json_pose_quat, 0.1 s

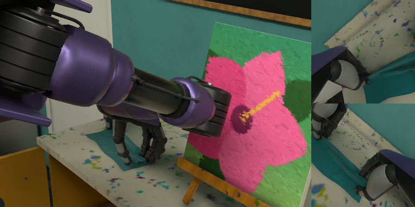R 613 177 27, 1 0 -100, 100 -2 1, 43, tips 26 48 217, 37 117 219, 7 118 219, -22 118 213, -48 122 191. L 686 439 41, -20 0 -98, -98 1 20, 0, tips 26 -68 218, 37 -91 221, 7 -87 219, -22 -88 213, -48 -91 191. Camera -277 -1143 824, 56 75 -36, 80 -60 -2
{"right": {"position": [0.613, 0.177, 0.027], "rotation": [0.004, 0.712, 0.702, 0.006], "gripper": 0.043, "thumb": [0.026, 0.048, 0.217], "index": [0.037, 0.117, 0.219], "middle": [0.007, 0.118, 0.219], "ring": [-0.022, 0.118, 0.213], "little": [-0.048, 0.122, 0.191]}, "left": {"position": [0.686, 0.439, 0.041], "rotation": [0.073, 0.698, -0.709, -0.072], "gripper": 0.000, "thumb": [0.026, -0.068, 0.218], "index": [0.037, -0.091, 0.221], "middle": [0.007, -0.087, 0.219], "ring": [-0.022, -0.088, 0.213], "little": [-0.048, -0.091, 0.191]}}

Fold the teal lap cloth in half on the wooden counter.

{"right": {"position": [0.609, 0.177, 0.025], "rotation": [0.005, 0.712, 0.702, 0.006], "gripper": 0.072, "thumb": [0.026, 0.029, 0.218], "index": [0.037, 0.128, 0.219], "middle": [0.007, 0.128, 0.219], "ring": [-0.022, 0.129, 0.213], "little": [-0.048, 0.133, 0.191]}, "left": {"thumb": [0.027, -0.085, 0.214], "index": [0.036, -0.080, 0.217], "middle": [0.007, -0.084, 0.217]}}
